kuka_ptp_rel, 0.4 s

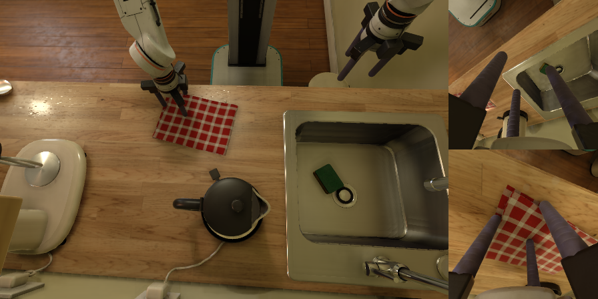R joints 143 14 9 102 -11 -51 -34, 602 -250 926, 0 0 -100, -91 42 0, 79. L joints 161 15 9 104 0 -71 14, 568 256 1083, 0 0 -100, 34 94 0, 78. Torso joints 705. Camera 963 -43 1601, -29 -6 -96, -5 100 -5

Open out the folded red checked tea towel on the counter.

R: PTP_REL {A1 -1.34, A2 -0.64, A3 0.83, A4 -2.11, A5 0.79, A6 -0.91, A7 0.37}
R: GRIP(59.0)
